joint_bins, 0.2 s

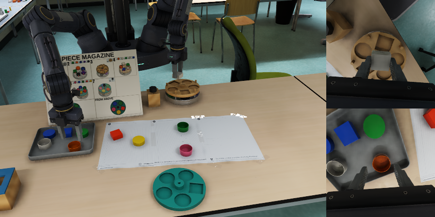R joints 19 65 19 59 -43 61 -144, 619 -291 66, 0 0 -100, 42 91 0, 59. L joints 11 26 9 134 -54 30 -90, 319 219 122, 0 0 -100, -69 72 0, 40. Torso joints 530. Base. Camera 1547 -141 722, -83 19 -53, 24 97 -3

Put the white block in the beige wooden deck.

128 128 128 128 128 128 128 138 125 129 128 137 114 123 121 88 128 128 128 128
